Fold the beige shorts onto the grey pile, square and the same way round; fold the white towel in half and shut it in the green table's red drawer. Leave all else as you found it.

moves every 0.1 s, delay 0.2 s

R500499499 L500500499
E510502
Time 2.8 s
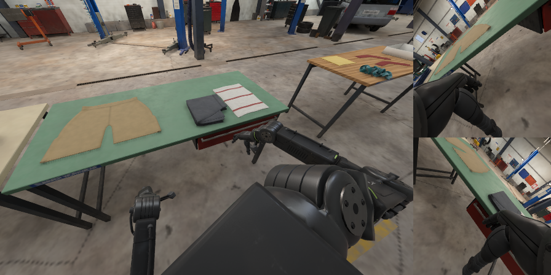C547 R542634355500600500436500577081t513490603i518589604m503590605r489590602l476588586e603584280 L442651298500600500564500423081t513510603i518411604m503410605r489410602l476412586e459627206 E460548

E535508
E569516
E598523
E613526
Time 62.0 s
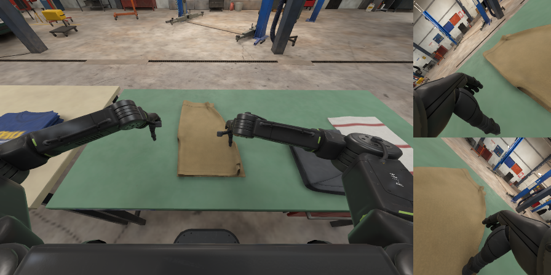C551 R524621345499600503498497600081t513489603i518589604m503590605r490590602l476588585e596571292 L445610346500600500499500400075t512505605i518417605m503417605r489417603l477417588e384564276 E500552

R495508449e499472509
R497511451e494468512
R499514460e492472512
R502516471e492478510
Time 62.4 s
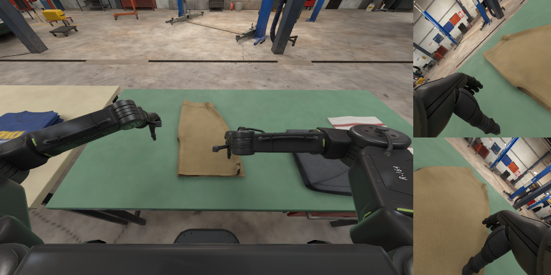C551 R522622331500600504500496600081t513489603i518589604m503590605r490590602l476588585e596566293 L445610347500600500499500400075t512505605i518417605m503417605r489417603l477417588e384564276 E500552

R505517483e494487506
R507516490e498492503
R507511495
hold
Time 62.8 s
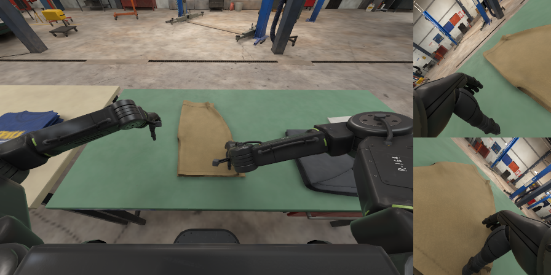C551 R523628322500600504500496600081t513489603i518589604m503590605r490590602l476588585e594559296 L445610347500600500499500400075t512505605i518417605m503417605r489417603l477417588e384564276 E500552

hold
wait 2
R503500499
R505500499
R509500499
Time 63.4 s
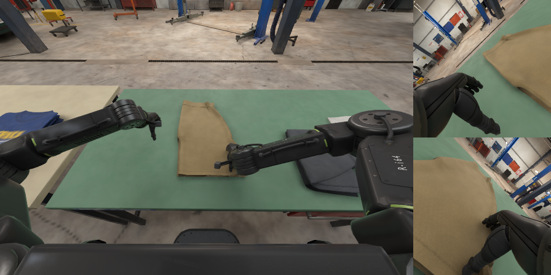C551 R524629322501600503500497600081t513489603i518589604m503590605r490590602l476588585e594558296 L445609347500600500499500400075t512505605i518417605m503417605r489417603l477417588e384564276 E500552

R512500499
R516500499
R519500499501501501500
R521500498
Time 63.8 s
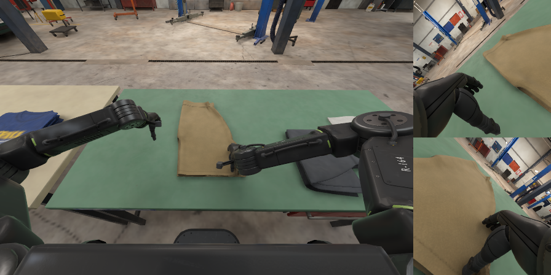C551 R526629322501600503500497600081t513489603i518589604m503590605r490590602l476588585e596558295 L445609347500600500499500400075t512505605i518417605m503417605r489417603l477417588e384564276 E500552

R522500498e517494486
R522500498e518494485
R522499498
R522499498
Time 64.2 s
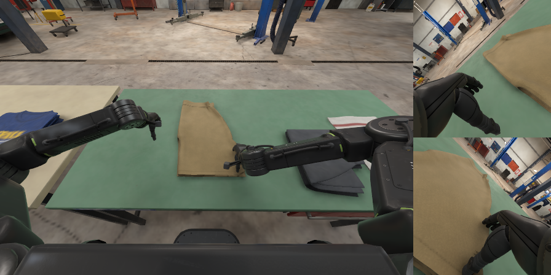C551 R532630322500600504501496600081t513489603i518589604m503590605r490590602l476588585e603557289 L445610347500600500499500400075t512505605i518417605m503417605r489417603l477417588e384564276 E500552

R522498499
R520496499
R516494500
R512490501
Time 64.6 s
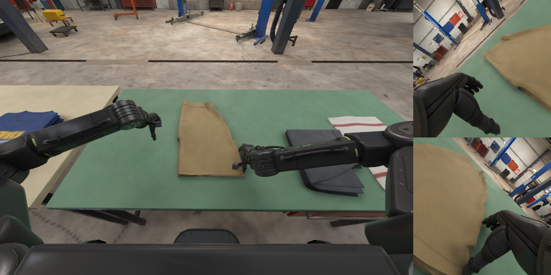C551 R539629322500600504501496600081t513489603i518589604m503590605r490590602l476588585e609556284 L445610347500600500499500400075t512505605i518417605m503417605r489417603l477417588e384564276 E500552

R508487503
R506487504
R503489503
R502492502
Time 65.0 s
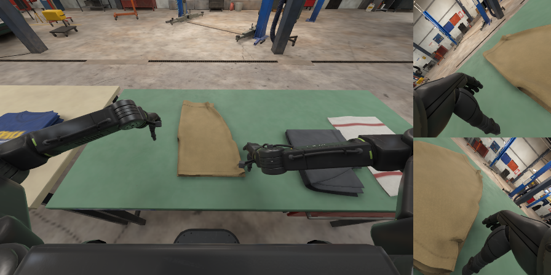C551 R543627322500600504501496600081t513489603i518589604m503590605r490590602l476588585e611554281 L445610347500600500499500400075t512505605i518417605m503417605r489417603l477417588e384564277 E500552

hold
hold
hold
hold
